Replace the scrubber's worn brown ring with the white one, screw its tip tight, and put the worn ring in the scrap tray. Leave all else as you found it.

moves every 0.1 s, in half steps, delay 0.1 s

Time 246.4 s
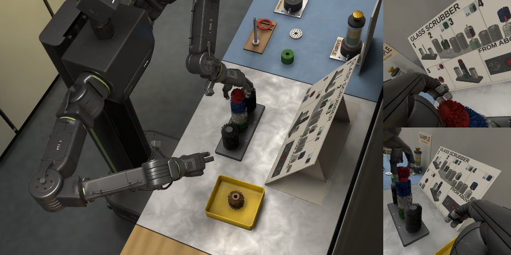C557 R458832430494586550599499514073t512496605i520582606m505583606r492534555l482533550e364799397 L494834487500600500402500482050t513492605i520430605m506430605r492466556l482467550e477752550

hold
hold
hold
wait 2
Lt500495500i499505500m500505500
hold
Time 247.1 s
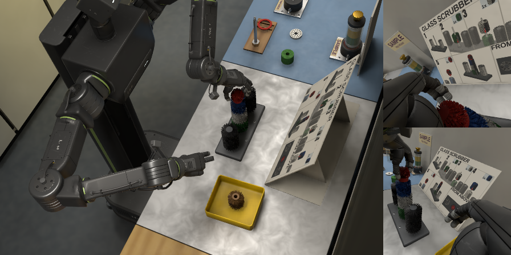C557 R458832430494586550599499514073t512496605i520582606m505583606r492534555l482533550e364799397 L494834487501600500405500470050t513492605i520430605m506430605r492466556l482467550e475751545

Li500505500m500505500
Lt500496500i500505500m500505500
Lt500496500i500505500m500505500
Lt499496500i500505500m500501500
Lt500497500i500501500m499502499
Lt501487498i499506499m499507498r500500498l500500499
Lt501480496i499509498m499511497l500500498
Lr500500497
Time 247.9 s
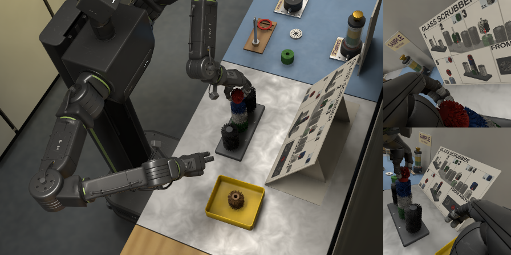C557 R458832430494586550599499514073t512496605i520582606m505583606r492534555l482533550e364799397 L494834486501600500405501470035t513485605i520438605m505437605r492466554l482467549e475751545

Lt501480495i499511498m500512497l501500498
Lr500500498l501500498
Lr500500498
Lr500500498l500500498
hold
Lr500500498l500500498
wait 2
L498500504r499499498l500499499
L498500504500510500500
L498502504500520500500
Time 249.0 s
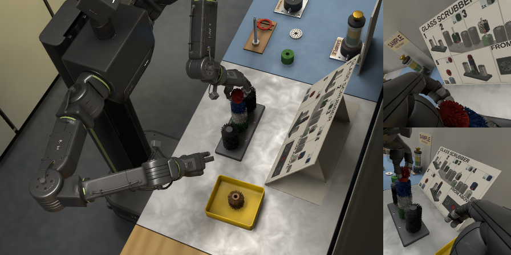C557 R459832430494586550599499514073t512496605i520582606m505583606r492534555l482533550e364799397 L494834487501600500405501470034t513485605i520439605m505438606r492466549l482467544e475751545

L498502504500538500500e505496524
L498500504500554500500t500479495r500499499l500499499
L498500504500572500500t500476494i499512497m500513496
L498500504500588500500t500474492i499513496m500514495
L498500504499598502500t501473492i498514496e527512585
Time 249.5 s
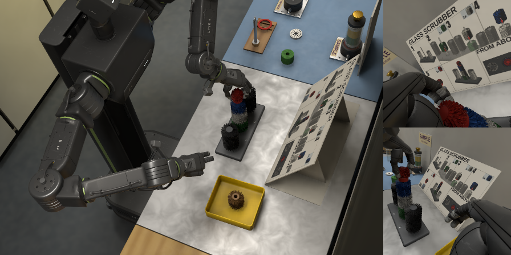C557 R458832430494586550599499514073t512496605i520582606m505583606r492534555l482533550e364798397 L494834487501600500400501496034t514485605i520439605m505438605r491464548l482465543e476751551

L498500504499602502500
L498500504500604500500t501472492i498513497
L500500504498604499500e546554597
L500500506498606499500
L501500507498606499500
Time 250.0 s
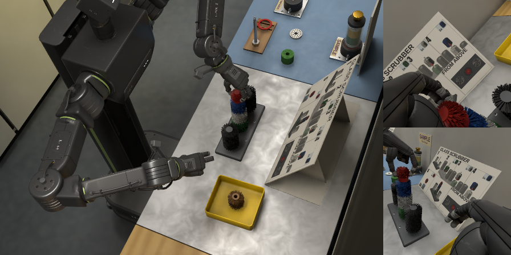C557 R458832430494586550599499514073t512496605i520582606m505583606r492534555l482533550e364799397 L494834486500600501420500561034t513485605i520439605m505438605r491464547l482465543e483755568

L502500505498604499500
L502500505498604499500
L503500503497604501500
L503500503497604501500
L503500503497604501500
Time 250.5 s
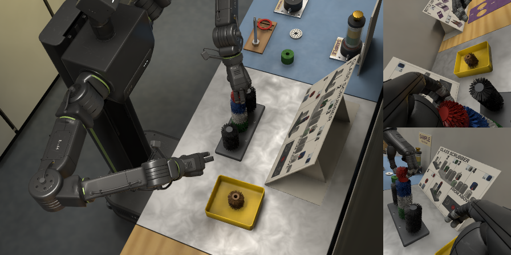C557 R458832430494586550599499513073t512496605i520582606m505583606r492534555l482533550e364798397 L494834487500600501480499598034t514485605i520439605m506438605r491464547l482465543e490767581

L503500503497606501500
L503500503497606501500e533582468
L501500503498606504500
L501500503498596504500t498473492
L502500501498584504500e514530441
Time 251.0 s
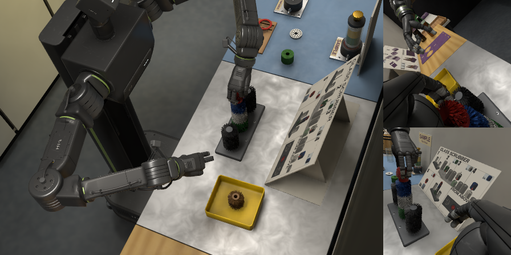C557 R458832430494586550599499513073t512496605i520582606m505583606r492534555l482533550e364798397 L494834487501600501549499587034t515485605i520439605m506438605r491464547l482465543e497785579

L502500501497566501500
L500500500498552499500
L500500500500532500500
L502500501500518500500
hold
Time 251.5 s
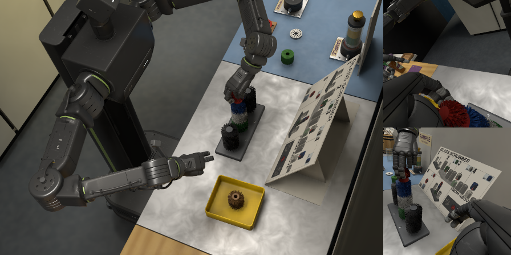C557 R458832430494586550599499514073t512496605i520582606m505583606r492534555l482533550e364799397 L494834487500600500583500556034t515485605i520439605m506438605r491464547l482465543e499789570

hold
hold
Lt497473491
L499500502
hold
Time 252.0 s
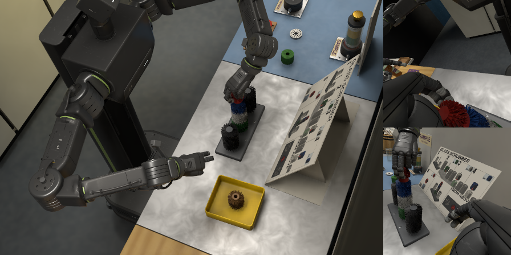C557 R458832430494586550599499514073t512496605i520582606m505583606r492534555l482533550e364799397 L494834487500600500585500553034t514484605i520439605m506438605r491464547l482465543e499790569

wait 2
Lt499482496i499509498m500509498
Lt500496500i500502500m500502500
Lt500501500i500499500m500499500
Lt500501500i500498500m500499500
Lt500501500i500498500m500498500
Lt499502500i500498500m500498500
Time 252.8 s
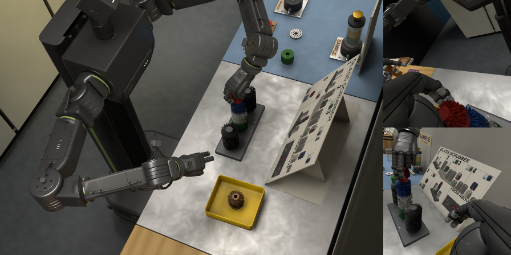C557 R458832430494586550599499514073t512496605i520582606m505583606r492534555l482533550e364799397 L494834487500600500584500554038t514487605i521437605m506436606r491464547l482465543e499790569

Lt499506500i499493500m500493500r500500501l500500501
Lr500501504l501502502
Lt499504500m500496500r500501503l500502504
Lt500501500i500498500r500501505l500501503
Lr500501504l500501502
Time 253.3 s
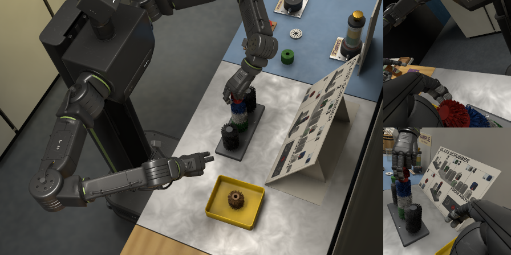C557 R458832430494586550599499514073t512496605i520582606m505583606r492534555l482533550e364799397 L494834486500600500584500554050t513492605i520430605m506430606r492465550l482466545e499790569

L499498502t500499500r500501504l500500504
L499498502500496500500r500500502
L499498502500484500500m499500500r500500502
L499498502500468500500r500500501
L498498504500446500500
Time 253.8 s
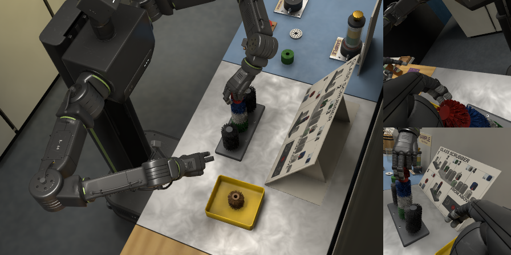C557 R459832430494586550599499514073t512496605i520582606m505583606r492534555l482533550e364799397 L494834486500600500583500556050t513492605i520430605m506430606r492466555l482467550e499790569

L498498504500426500500e488474554
L498498504500402500500
L498498504498386499500e471432557
L498498504498376499500
L497496503496374500500
